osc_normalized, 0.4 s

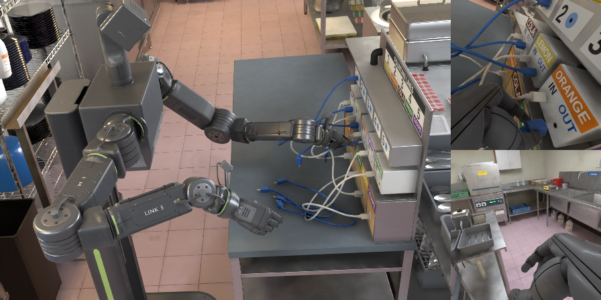R 446 -365 360, 45 54 -71, 77 -64 0, 15, tips 12 20 105, 13 59 106, 5 36 62, -8 33 55, -18 32 50. L 718 173 195, 87 -15 -47, 1 -95 31, 4, tips 16 -27 104, 13 -50 106, 6 -38 52, -9 -36 47, -18 -36 42. Base. Camera 439 -1301 1178, -8 83 -55, 100 3 -9

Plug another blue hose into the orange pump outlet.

[0.000, 0.000, 0.000, 0.000, 0.000, 0.000, 0.63, 0.000, 0.000, 0.000, 0.000, 0.000, 0.000, 0.000, 0.000, 0.000, 0.000, 0.000, 0.000, 0.000, 0.000, 0.000, 0.013, 0.003, -0.007, -0.003, 0.014, -0.050, 1.00, 0.000, 0.000, 0.000, 0.000, 0.000, 0.000, 0.000, 0.000, 0.000, 0.000, 0.000, 0.000, 0.000, 0.000, 0.000, 0.000, 0.000, 0.000]
